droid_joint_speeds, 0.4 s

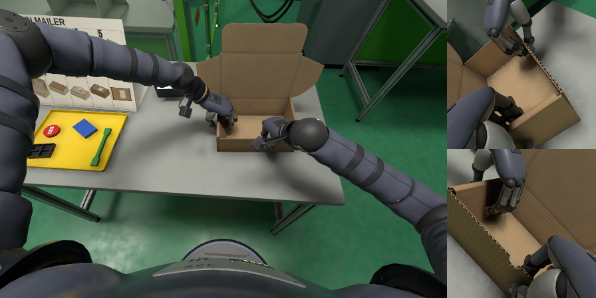R joints 34 40 -54 123 24 -78 46, 473 -110 852, 3 1 -100, 95 29 3, 0, tips 18 39 124, 22 51 126, 7 48 124, -11 45 120, -27 49 109. L joints 97 22 -131 82 -33 29 113, 540 42 840, 0 0 -100, -6 100 0, 23, tips 15 -30 122, 20 -67 124, 4 -70 124, -12 -71 122, -28 -72 109. Torso joints 685. Camera 115 5 1382, 53 3 -85, 6 -100 0

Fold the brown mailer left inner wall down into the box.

[0.00, -0.01, 0.00, 0.00, -0.01, 0.00, 0.00, 1.00, 0.000, 0.000, 0.000, 0.000, 0.000, 0.000, 0.000, 0.000, 0.000, 0.000, 0.000, 0.000, 0.000, 0.000, 0.000, 0.00, 0.01, 0.00, 0.00, 0.00, 0.00, 0.00, 0.66, -0.001, 0.024, 0.006, 0.000, -0.008, 0.001, 0.000, -0.002, 0.002, 0.000, 0.000, 0.000, 0.000, 0.004, 0.000, 0.000]
